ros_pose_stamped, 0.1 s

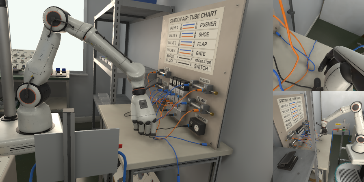R 550 -273 899, 28 25 -93, -23 -92 -32, 10, tips 24 44 155, 25 90 157, 9 62 105, -14 57 94, -30 55 85. Base. Camera 74 -988 1311, 46 85 -24, 88 -46 8
pose: {position: {x: 0.5500, y: -0.2727, z: 0.8990}, orientation: {x: -0.972, y: 0.136, z: -0.124, w: 0.148}}
gripper: {position: 0.0102}
thumb: {thumb_x: 0.0242, thumb_y: 0.0443, thumb_z: 0.1547}
index: {index_x: 0.0245, index_y: 0.0900, index_z: 0.1571}
middle: {middle_x: 0.0089, middle_y: 0.0617, middle_z: 0.1050}
ring: {ring_x: -0.0144, ring_y: 0.0572, ring_z: 0.0936}
little: {little_x: -0.0304, little_y: 0.0551, little_z: 0.0846}
base: {forward: 0.0000, left: 0.0000, turn_left: 0.000}

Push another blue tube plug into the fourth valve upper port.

pose: {position: {x: 0.5542, y: -0.2753, z: 0.8978}, orientation: {x: -0.973, y: 0.126, z: -0.119, w: 0.152}}
gripper: {position: 0.0097}
thumb: {thumb_x: 0.0243, thumb_y: 0.0444, thumb_z: 0.1548}
index: {index_x: 0.0242, index_y: 0.0901, index_z: 0.1570}
middle: {middle_x: 0.0087, middle_y: 0.0614, middle_z: 0.1052}
ring: {ring_x: -0.0145, ring_y: 0.0579, ring_z: 0.0928}
little: {little_x: -0.0300, little_y: 0.0553, little_z: 0.0842}
